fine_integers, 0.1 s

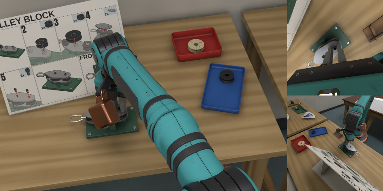R 534 -527 913, 0 0 -100, -100 5 0, 15. Base. Camera 154 231 1877, 25 -63 -74, -95 -30 -6
53370,-52735,91343,-21627,22781,-49,1547,0,0,0

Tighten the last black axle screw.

53389,-52747,91389,-20289,23984,-34,127,-4,0,-3
